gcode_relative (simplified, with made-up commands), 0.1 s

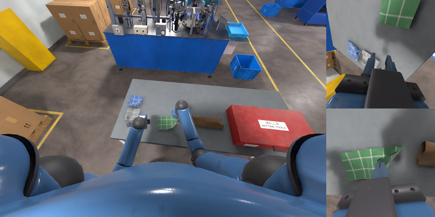R 513 -115 883, 15 2 -99, 6 -100 -1, 2. L 460 136 926, 49 1 -87, -87 -2 -49, 31. Base. Head 0 58. Camera 99 0 1682, 53 0 -85, 0 -100 0

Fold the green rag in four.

T1 G91 G1 X0.7 Y4.0 Z0.3 A-0.6 B0.5 C3.8 S1.6
T2 G91 G1 X3.2 Y5.2 Z4.1 A0.0 B0.9 C0.0 S32.9
